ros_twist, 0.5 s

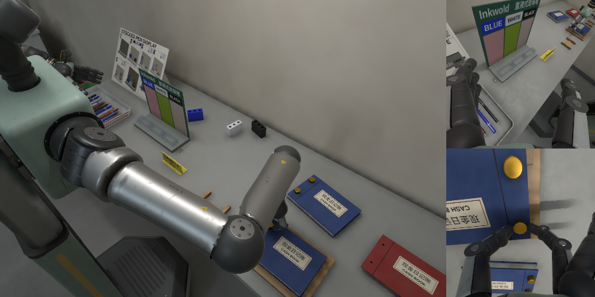R 420 -471 54, 0 0 -100, -2 100 0, 19, tips 0 -20 145, 23 102 129, 0 17 147, -23 102 129. L 300 399 262, 54 -66 -51, -71 -69 13, 126, tips 0 76 145, 23 -74 147, 0 -74 147, -23 -74 147. Base. Camera -13 -738 900, 48 52 -71, 72 -70 -4

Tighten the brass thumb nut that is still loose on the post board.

right_twist: {linear: {x: 0.000, y: 0.000, z: 0.000}, angular: {x: 0.00, y: 0.00, z: 0.00}}
right_gripper: {position: 0.000}
right_thumb: {thumb_x: 0.000, thumb_y: 0.010, thumb_z: -0.003}
right_index: {index_x: 0.000, index_y: -0.020, index_z: 0.016}
right_middle: {middle_x: 0.000, middle_y: -0.011, middle_z: -0.004}
right_ring: {ring_x: 0.000, ring_y: -0.020, ring_z: 0.016}
left_twist: {linear: {x: 0.000, y: 0.000, z: 0.000}, angular: {x: 0.00, y: 0.00, z: 0.00}}
left_gripper: {position: 0.126}
left_thumb: {thumb_x: 0.000, thumb_y: 0.000, thumb_z: 0.000}
left_index: {index_x: 0.000, index_y: 0.000, index_z: 0.000}
left_middle: {middle_x: 0.000, middle_y: 0.000, middle_z: 0.000}
left_ring: {ring_x: 0.000, ring_y: 0.000, ring_z: 0.000}
cmd_vel: {linear: {x: 0.000, y: 0.000}, angular: {z: 0.000}}
